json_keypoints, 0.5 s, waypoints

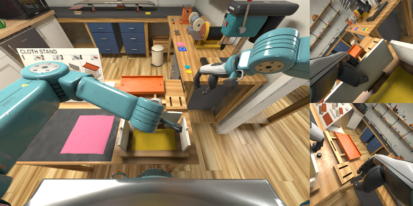R 446 -192 211, -1 0 -100, 90 43 -1, 26, tips 15 26 124, 24 67 126, 6 68 125. L 371 0 114, 2 5 -100, -99 13 -1, 4, tips 16 -35 124, 24 -55 125, 7 -52 125. Base. Head 0 53. Camera 141 0 520, 60 0 -80, 0 -100 0
{"right": {"points": [446.9, -191.9, 331.5, 425.2, -202.0, 211.6, 467.0, -182.3, 211.3], "thumb": [15.2, 26.3, 124.2], "index": [23.6, 67.1, 125.7], "middle": [6.2, 67.7, 124.9]}, "left": {"points": [369.0, -6.3, 233.5, 359.4, 1.1, 113.5, 382.8, -1.9, 113.8], "thumb": [16.0, -34.9, 124.4], "index": [24.3, -54.8, 125.3], "middle": [6.7, -52.3, 125.0]}, "base": [0.0, 0.0, 0.000], "head": [0.002, 0.926]}

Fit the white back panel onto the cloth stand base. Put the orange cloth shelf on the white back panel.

{"right": {"points": [446.9, -191.9, 331.5, 425.0, -202.1, 211.7, 467.0, -182.2, 211.3], "thumb": [15.0, 26.1, 124.3], "index": [24.4, 67.0, 125.0], "middle": [6.1, 67.9, 124.9]}, "left": {"points": [368.1, -6.2, 227.4, 360.2, 1.0, 107.5, 380.1, -1.6, 107.7], "thumb": [15.2, -45.0, 121.4], "index": [23.2, -50.7, 123.7], "middle": [5.5, -45.6, 121.4]}}
